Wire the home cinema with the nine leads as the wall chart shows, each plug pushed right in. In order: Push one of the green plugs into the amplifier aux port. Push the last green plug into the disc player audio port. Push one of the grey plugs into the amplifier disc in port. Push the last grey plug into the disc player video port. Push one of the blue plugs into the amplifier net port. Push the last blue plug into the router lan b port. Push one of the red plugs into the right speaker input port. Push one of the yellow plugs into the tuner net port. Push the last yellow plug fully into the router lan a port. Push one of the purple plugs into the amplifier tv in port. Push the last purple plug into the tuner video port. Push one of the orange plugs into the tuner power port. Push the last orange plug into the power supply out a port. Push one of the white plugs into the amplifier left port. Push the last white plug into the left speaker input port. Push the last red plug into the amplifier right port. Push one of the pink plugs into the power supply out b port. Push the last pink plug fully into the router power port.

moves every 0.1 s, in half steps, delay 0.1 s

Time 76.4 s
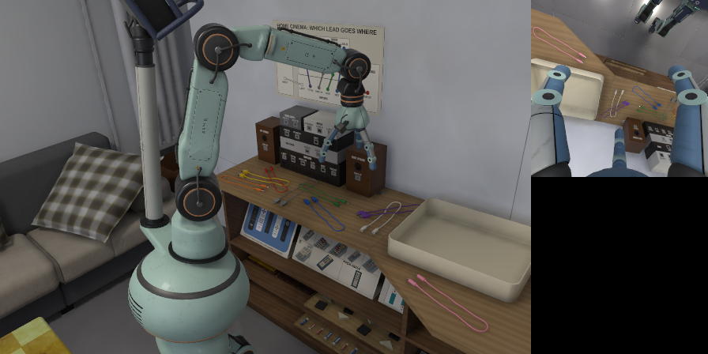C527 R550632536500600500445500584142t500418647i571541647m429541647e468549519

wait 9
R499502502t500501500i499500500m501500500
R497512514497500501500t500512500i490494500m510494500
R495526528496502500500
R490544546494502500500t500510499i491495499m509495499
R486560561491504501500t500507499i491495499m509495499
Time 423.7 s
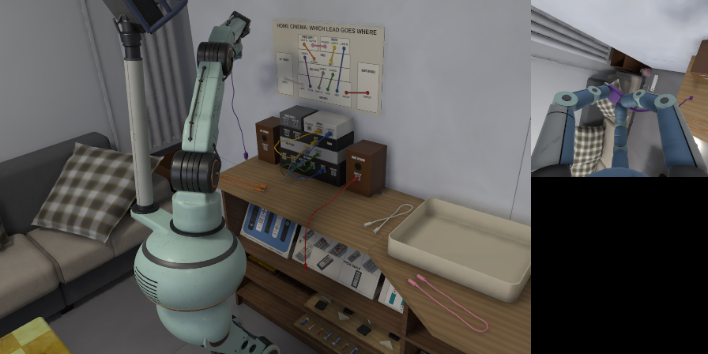C527 R451600738470562573523579443013t500476645i507507636m492507636e455574607

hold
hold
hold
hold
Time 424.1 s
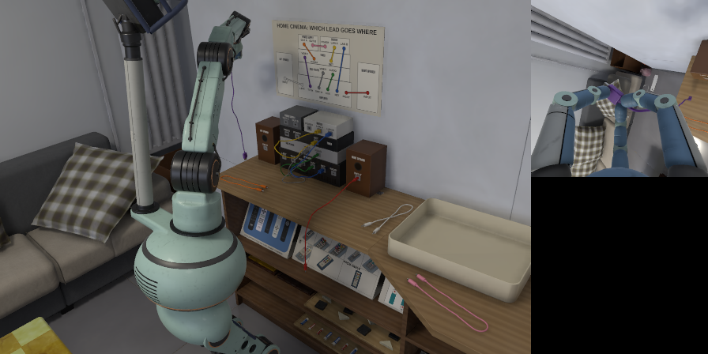C527 R451600738470562573523579443013t500476645i507507636m492507636e455574607

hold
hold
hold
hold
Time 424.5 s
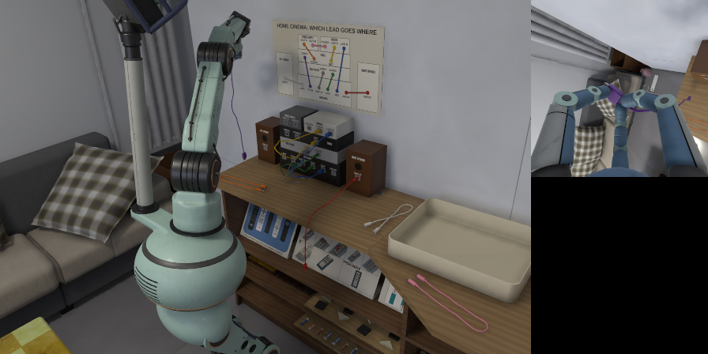C527 R451600738470562573523579443013t500476645i507507636m492507636e455574607

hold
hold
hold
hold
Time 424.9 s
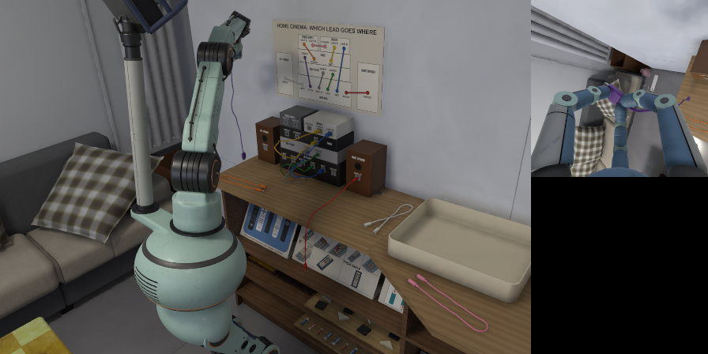C527 R451600738470562573523579443013t500476645i507507636m492507636e455574607

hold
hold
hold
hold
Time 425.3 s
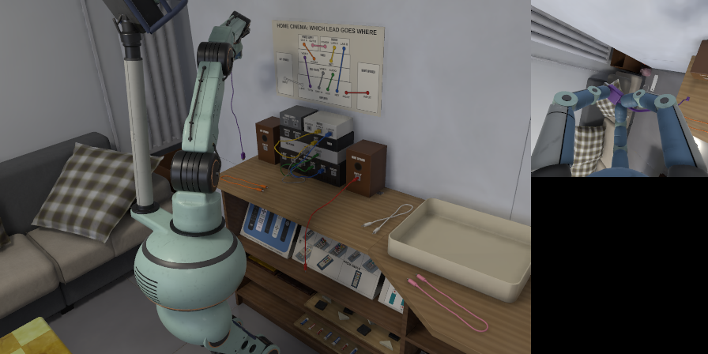C527 R451600738470562573523579443013t500476645i507507636m492507636e455574607

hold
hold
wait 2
R501510498497500501500
R502520494495502502500
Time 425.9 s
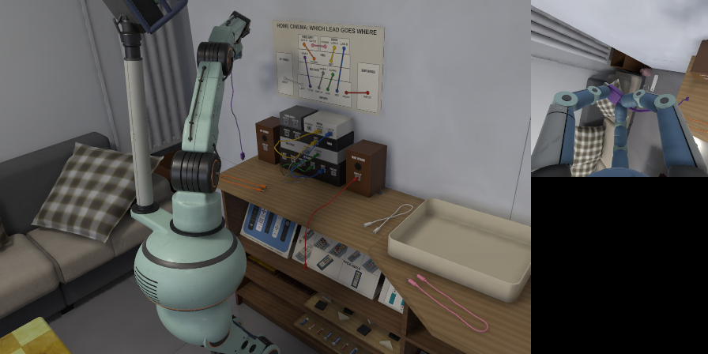C527 R451601737470562573523578442013t500476645i507507636m492507636e455574607

R503534488492502503500
R504544484492504503500
R506554479491508505500
R507562473488510508500
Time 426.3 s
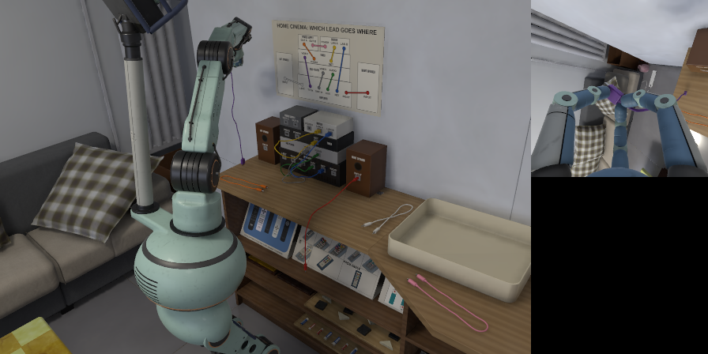C527 R452608735471565570519576438013t500476645i507507636m492507636e456573606

R507566468487512510500
R507566466489516511500
R510566465490518509500
R510564465490518509500
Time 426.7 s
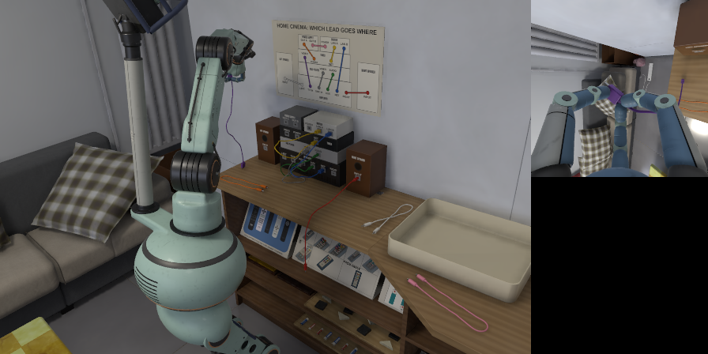C527 R454623728473568568507572431013t500476645i507507636m492507636e456569601

R512566466493520508500
R514566467493522508500
R515568467493522508500
R518568471493522506500
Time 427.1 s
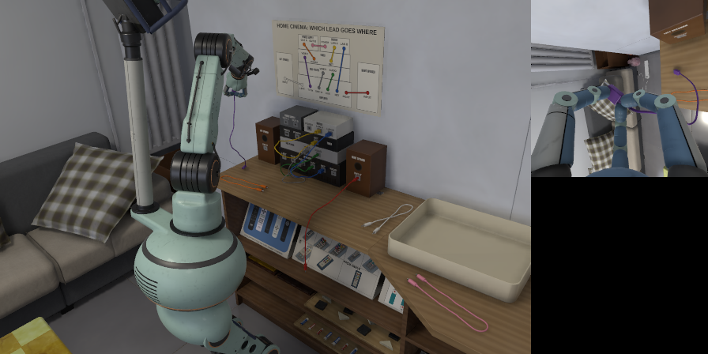C527 R457639720480570568489567427013t500476645i507507636m492507636e456565597

R521566474494524504500
R523564475497524503500
R524564473497524503500
R523564475496524500500
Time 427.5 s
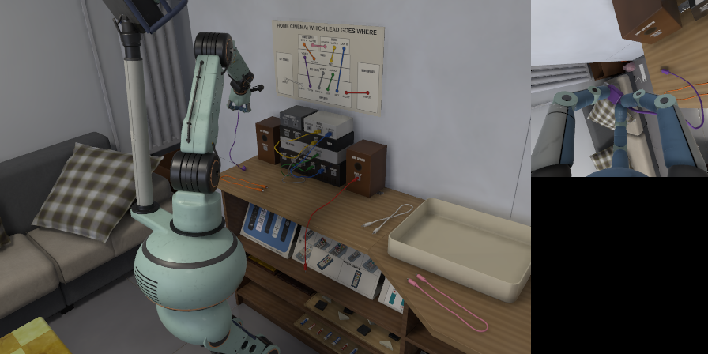C527 R462652715488572569476565428013t500476645i507507636m492507636e456565596

R523566475495522496500
R523568475496518494500
R526568478497516490500
R529568482496514488500
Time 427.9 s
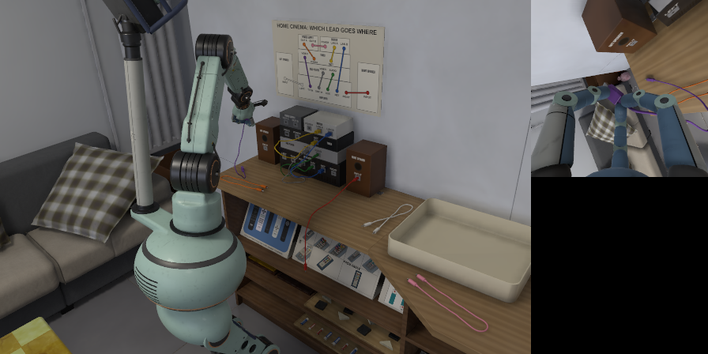C527 R467666710500574568467564431013t500476645i507507636m492507636e457567598

R528568485497512486500
R531570489498514484500
R532568491500516485500
R533568494502516486500
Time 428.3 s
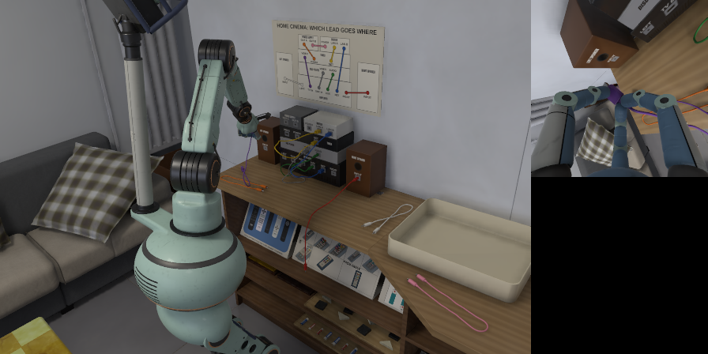C527 R474680707515574566466566433013t500476645i507507636m492507636e457572604

R534568496503520488500
R535568499505522489500
R536564502504522491500
R537566504504522491500
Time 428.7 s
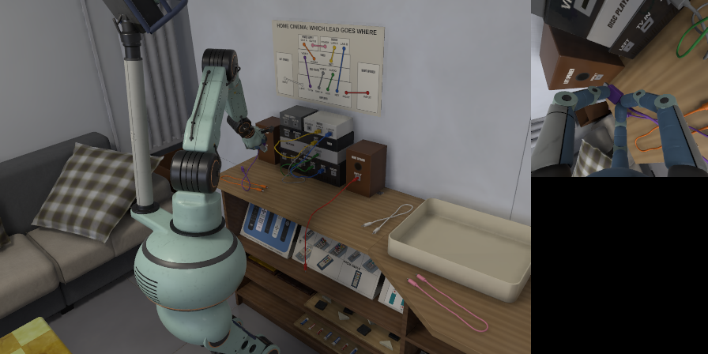C527 R482695706530571564463571440013t500476645i507507636m492507636e458580612

R535564510505520493500
R534562512505518493500
R541552506505516493500
R547544495502514494500
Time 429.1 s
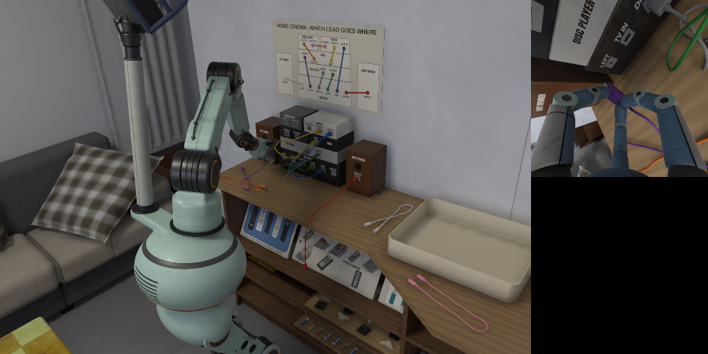C527 R492710708544567560458575448013t500476645i507507636m492507636e459596622

R547530487502512496500
R542516482499512497500
R537510478499510497500
R530506480499508497500
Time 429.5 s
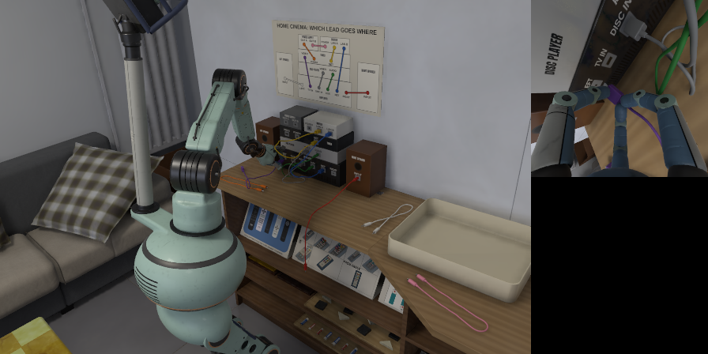C527 R500714705550566557456575451013t500476645i507507636m492507636e462599624

R521504485
R515502489500504500500
hold
hold
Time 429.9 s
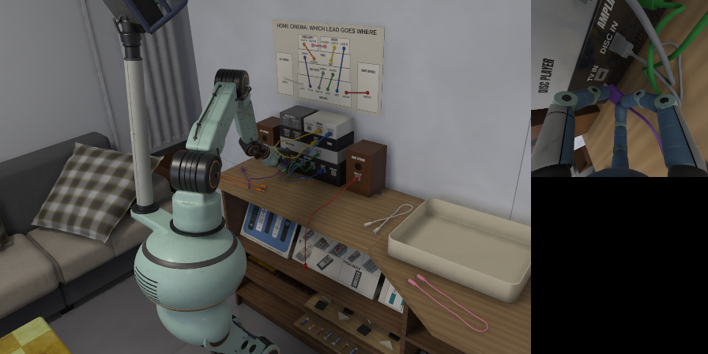C527 R505715702552566555454576453013t500476645i507507636m492507636e465600623

hold
hold
Rt500505499
Rt500508497
Rt500513495
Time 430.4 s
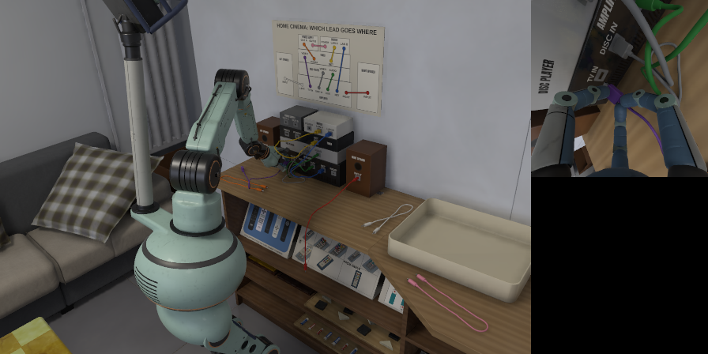C527 R504715702552565554454576453013t500475646i507505636m492505636e464600623

Rt500517493i490496493m510495493
Rt500519492
Rt500520492
hold
hold
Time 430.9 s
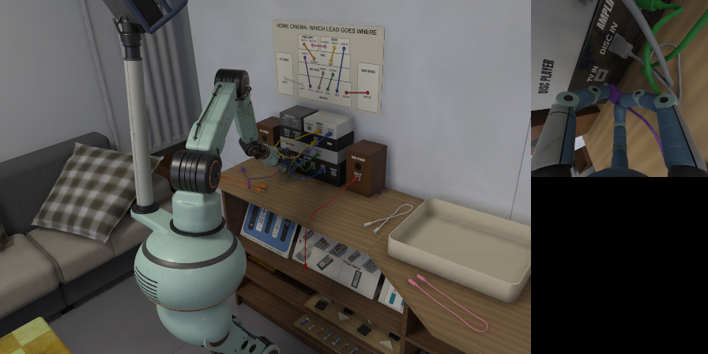C527 R504715702552565554454576453012t500476646i508506636m492506636e464600623

hold
Rt500508497
Rt500511495
Rt500515493
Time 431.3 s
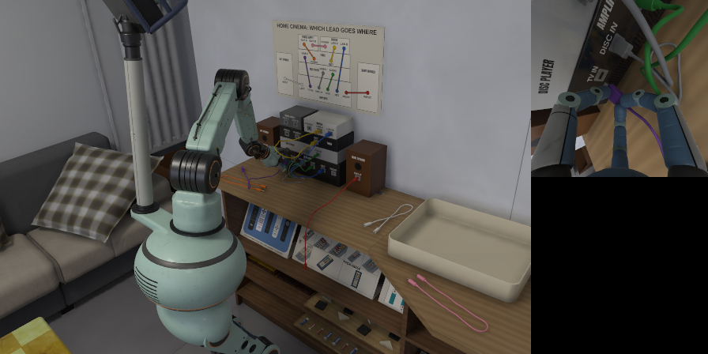C527 R504715702552565554454576453012t500477647i508505636m492505636e464600623

Rt500518492
Rt500520491
Rt500522490
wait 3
Rt500508498
Rt500513497
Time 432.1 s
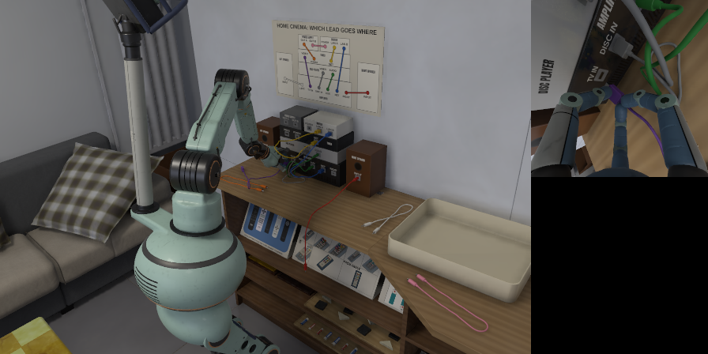C527 R504715702552565554454576453012t500479647i508507636m492507636e464600623

Rt500517495
Rt500517493i490496493m510495493
Rt500510494m511497493
Rt500504495m511497493
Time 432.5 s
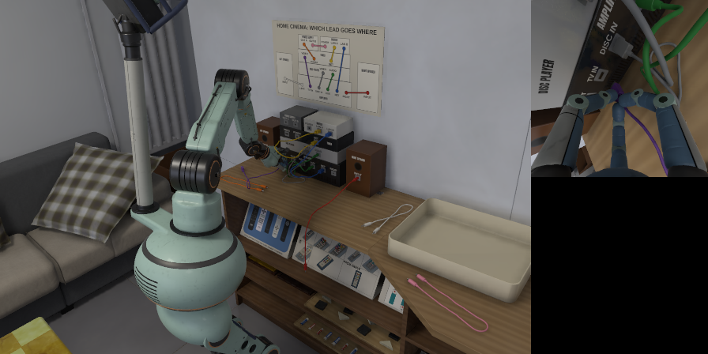C527 R504715702552565554454576453002t500489646i507504636m492503636e464600623

hold
hold
Rt500493503
Rt500491503
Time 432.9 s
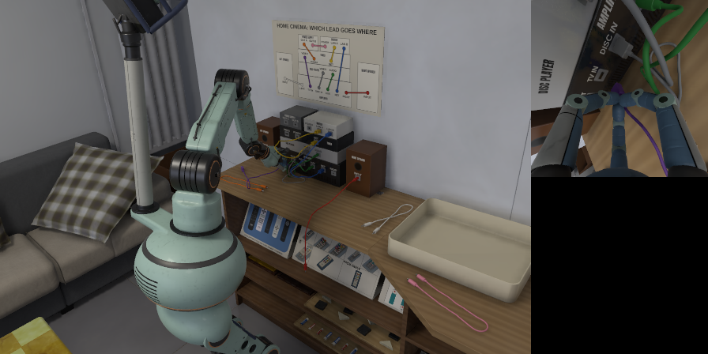C527 R504715702552565554454576453001t500491641i507504636m492503636e464600623

Rt500490501
Rt500494499
R502500501501500498500t500503497
R504500502504498495500t500507498
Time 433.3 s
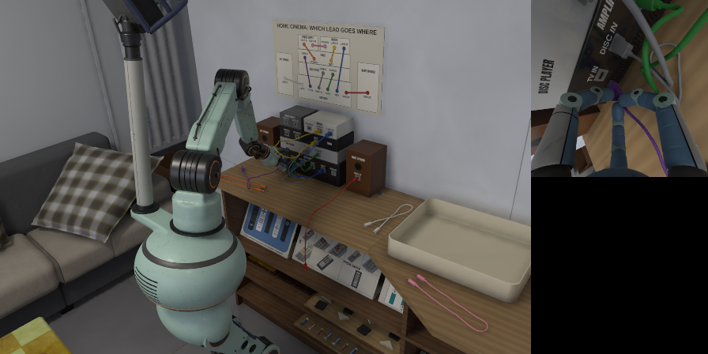C527 R504715702552565554454576453007t500482643i508503635m492502635e464600623

R506500502508496490500
R507500503510496487500
R507500505510496485500t500504497
R507502505512496486500t500506496
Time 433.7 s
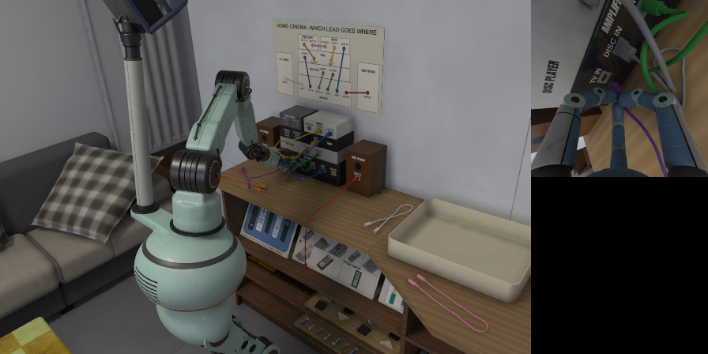C527 R506715703555559558460580456003t500487642i508503635m492502636e465602624

R507500505512498487500t500505496
R506500502508498490500t500505496
R502500501505498493500
Rt500504496
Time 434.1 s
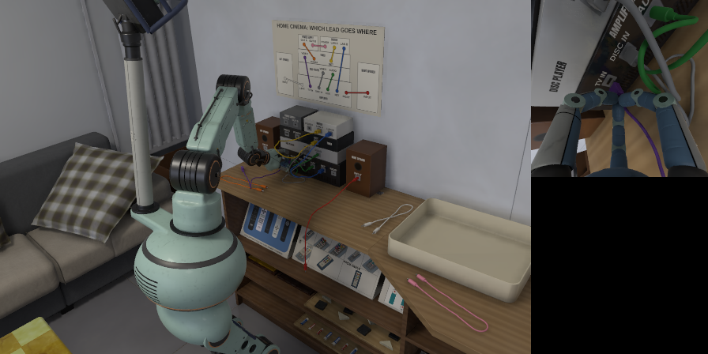C527 R507714704559549564469587461002t500489639i508503636m492502636e465605625

hold
Rt500500501
Rt500501500
R502500501t500503498
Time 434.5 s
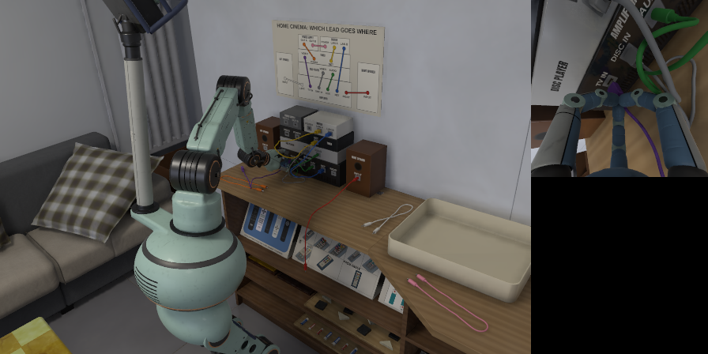C527 R507714704559548564470588462001t500491637i507503635m493502636e465606626

R503502503t500504496
R503504503
R503502503t500504496
R505500504
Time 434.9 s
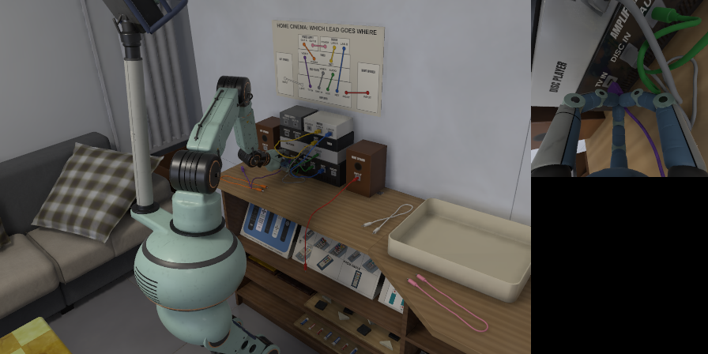C527 R508715704559548564470588462000t500491636i507503635m493503636e465607626

R506500507t500499503
R506500507
R506500507
R506500507t500501500
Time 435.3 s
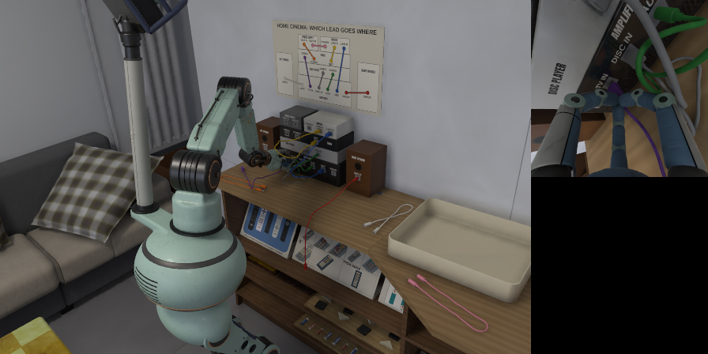C527 R509715705559548564470588462001t500491638i507503636m493503636e465607626

Rt500502498
Rt500502497
hold
Rt500499502
hold
R506500507
R509500510t500501500
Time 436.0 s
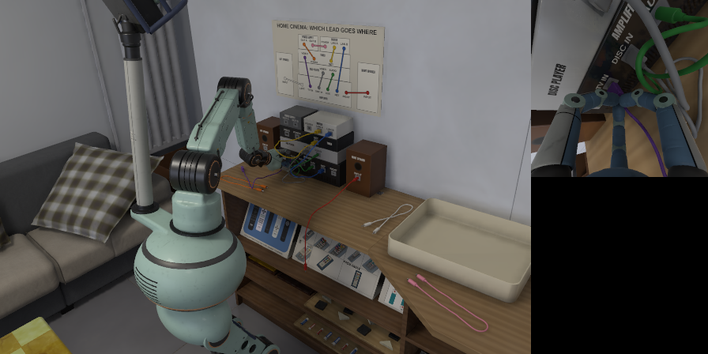C527 R509715705559548564470588462001t500491638i507504635m493503636e466607626

R513500512t500502498
R514498514t500502497
R514498514
R511498511t500499502
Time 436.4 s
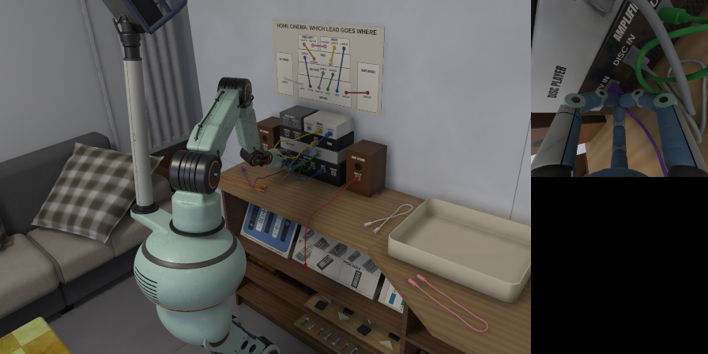C527 R510715707559549564470587462001t500491636i507504635m492504635e466608626

Rt500500502
hold
Rt500501501
Rt500501500
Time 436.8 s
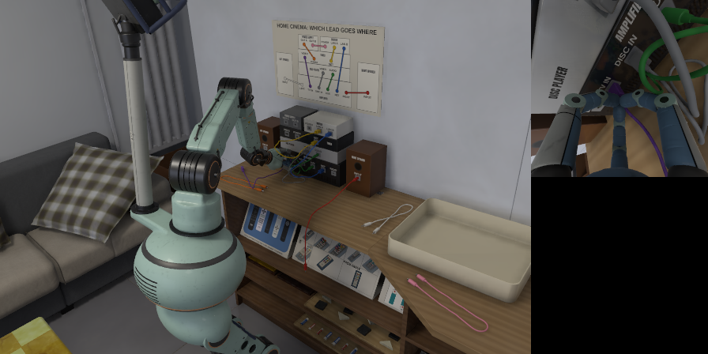C527 R510715707559548564470587462001t500492637i508505635m492504635e466608626

Rt500499495i501500497m499501497
Rt500487496i510505497m490506497
R508498507t500486497i512506497m488507497
R497492497500498500500t500491499i512506498m489507498
R483482484497496501500t500498500i508504499m497502500
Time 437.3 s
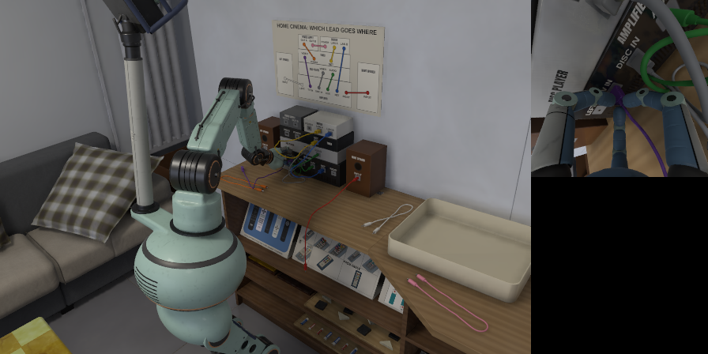C527 R511715708559548564470588462017t500482633i514508632m486508632e467608626

R467468476492492503500t500501500
R453460472489488506500i502501501m502498502
R437454479485478511500t500501500i500500501
R428452490479468513500i497498502
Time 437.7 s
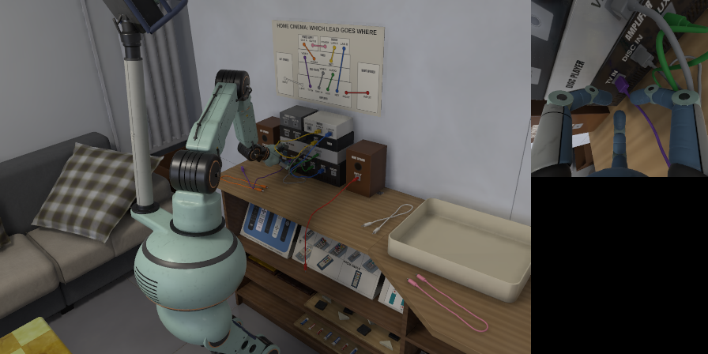C527 R502707703553554566470584455027t500480633i521512631m482510632e463594620

R427456505477460514500i496497501m501500500
R429464514477458514500i496498501
R432474520474458511500
R434482523472460510500
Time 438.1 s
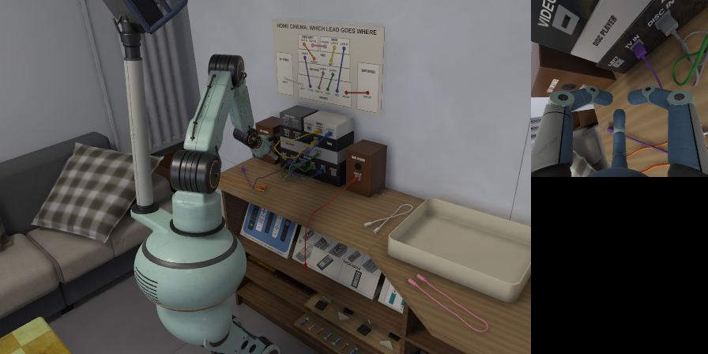C527 R486699704528569567479573434023t500481633i518510633m483510633e461583614

R431492530471466518500
R431502537469472524500
R437512537467470517500
R449520535467466506500
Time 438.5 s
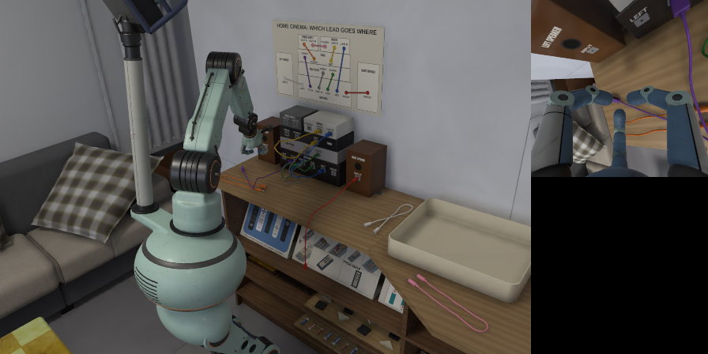C527 R473699709506582557487557419022t500481633i517510633m483510633e460584615

R454528533472464499500
R461532527476464495500
R467540523479468494500
R472548521481474492500
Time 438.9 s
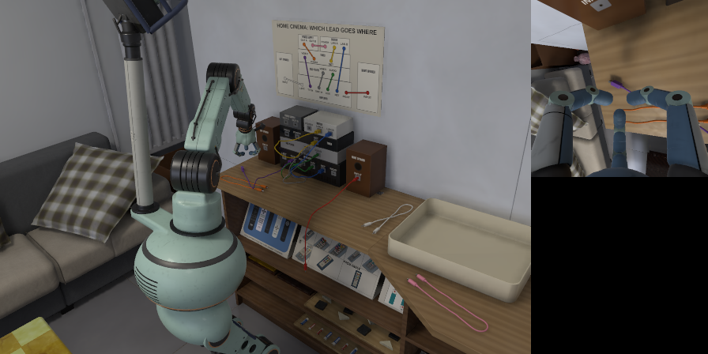C527 R463705716493593537510538408022t500481633i517510633m483510633e458595622

R479550515485482494500
R487548512489488495500
R493540508494492498500
R496530505497496497500
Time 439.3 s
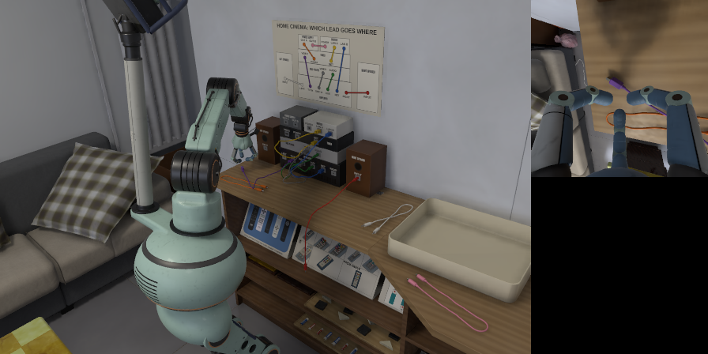C527 R458715719493597525525526407022t500481633i517510633m483510633e455609629

R499516502
hold
R500500500
hold
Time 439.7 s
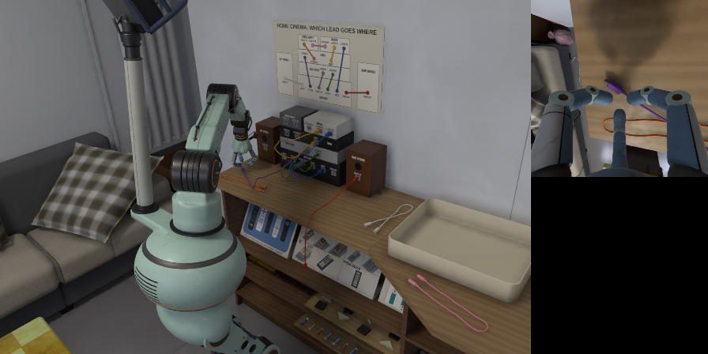C527 R457719719494597523527524407022t500481633i517510633m483510633e454613631

Rt500488505
Rt500477509
Rt500477508
Rt500482504
